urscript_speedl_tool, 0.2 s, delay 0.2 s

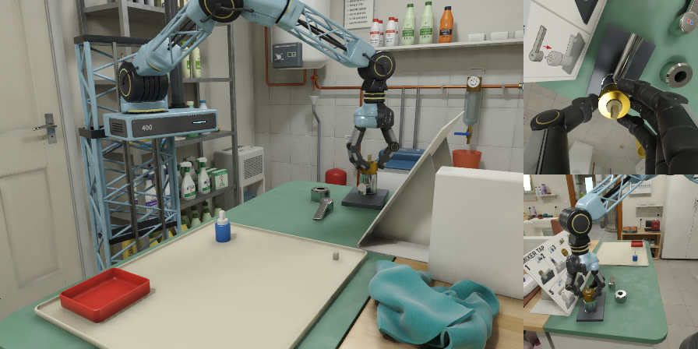R 324 245 1154, 0 100 0, -99 0 12, 43, tips 0 -29 175, 30 17 174, 0 38 178, -30 21 176. Camera 1216, -1 23 97, 100 2 0

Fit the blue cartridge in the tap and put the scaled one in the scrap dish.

speedl(in_tool([-0.003, 0.008, -0.002, -0.02, 0.01, 0.21]), a=5)
rq_move(180)
set_thumb([0.000, -0.031, 0.005])
set_index([0.000, 0.010, 0.000])
set_middle([0.000, 0.030, 0.000])
set_ring([0.000, 0.010, 0.001])
